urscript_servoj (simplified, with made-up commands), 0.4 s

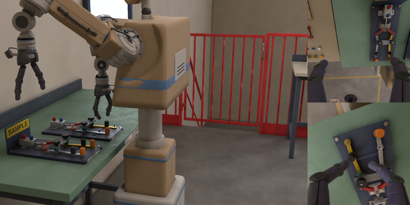R joints 97 5 -112 121 -68 -5 133, 257 -102 945, 0 0 -100, 33 95 0, 39, tips 0 -28 146, 0 27 147. L joints 143 41 -128 118 -73 33 -112, 338 316 1153, 0 0 -100, 0 -100 0, 126, tips 0 75 146, 0 -74 147. Torso joints 591. Base. Camera -431 1424 1472, 27 -92 -27, -96 -28 0
right: servoj([1.6905, 0.0821, -1.9514, 2.1073, -1.1923, -0.0909, 2.3186])
right: rq_move(177)
right: set_thumb([0.000, -0.028, 0.146])
right: set_index([0.000, 0.027, 0.147])
left: servoj([2.4974, 0.7218, -2.2294, 2.0522, -1.2826, 0.5816, -1.9522])
left: rq_move(0)
left: set_thumb([0.000, 0.075, 0.146])
left: set_index([0.000, -0.074, 0.147])
set_torso([0.591])
set_base([0.000, 0.000, 0.0000])

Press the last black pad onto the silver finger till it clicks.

right: servoj([1.6992, 0.3386, -2.0120, 2.2691, -1.1859, -0.1638, 2.1901])
left: servoj([2.4974, 0.7205, -2.2282, 2.0536, -1.2823, 0.5818, -1.9493])
